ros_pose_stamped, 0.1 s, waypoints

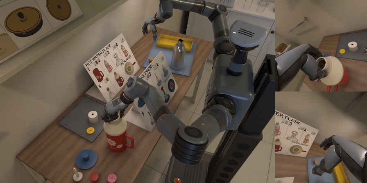R 533 -333 343, 1 -1 -100, 82 -58 1, 76, tips 16 1 123, 28 93 125, 6 93 125, -13 40 67. L 522 270 243, 1 -1 -100, -82 -57 -1, 42, tips 16 -17 123, 26 -77 125, 6 -76 124, -13 -42 57. Base. Camera 212 836 1055, 23 -67 -71, -95 -33 0
right_pose: {position: {x: 0.5325, y: -0.3329, z: 0.3435}, orientation: {x: 0.888, y: 0.460, z: 0.002, w: 0.004}}
right_gripper: {position: 0.0756}
right_thumb: {thumb_x: 0.0165, thumb_y: 0.0006, thumb_z: 0.1235}
right_index: {index_x: 0.0278, index_y: 0.0926, index_z: 0.1249}
right_middle: {middle_x: 0.0056, middle_y: 0.0927, middle_z: 0.1246}
right_ring: {ring_x: -0.0131, ring_y: 0.0404, ring_z: 0.0667}
left_pose: {position: {x: 0.5225, y: 0.2700, z: 0.2431}, orientation: {x: 0.887, y: -0.462, z: 0.006, w: 0.000}}
left_gripper: {position: 0.0424}
left_thumb: {thumb_x: 0.0165, thumb_y: -0.0174, thumb_z: 0.1231}
left_index: {index_x: 0.0262, index_y: -0.0766, index_z: 0.1246}
left_middle: {middle_x: 0.0056, middle_y: -0.0759, middle_z: 0.1238}
left_ring: {ring_x: -0.0135, ring_y: -0.0420, ring_z: 0.0569}
base: {forward: 0.0000, left: 0.0000, turn_left: 0.000}

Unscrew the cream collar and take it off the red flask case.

right_pose: {position: {x: 0.5188, y: -0.2319, z: 0.3435}, orientation: {x: 0.809, y: 0.588, z: -0.002, w: 0.002}}
right_thumb: {thumb_x: 0.0165, thumb_y: 0.0007, thumb_z: 0.1232}
right_index: {index_x: 0.0275, index_y: 0.0928, index_z: 0.1248}
right_middle: {middle_x: 0.0056, middle_y: 0.0929, middle_z: 0.1246}
right_ring: {ring_x: -0.0132, ring_y: 0.0405, ring_z: 0.0663}
left_pose: {position: {x: 0.5211, y: 0.2720, z: 0.2348}, orientation: {x: 0.999, y: -0.043, z: 0.001, w: 0.001}}
left_gripper: {position: 0.0282}
left_thumb: {thumb_x: 0.0216, thumb_y: -0.0556, thumb_z: 0.1103}
left_index: {index_x: 0.0243, index_y: -0.0549, index_z: 0.1195}
left_middle: {middle_x: 0.0056, middle_y: -0.0575, middle_z: 0.1179}
left_ring: {ring_x: -0.0133, ring_y: -0.0412, ring_z: 0.0576}
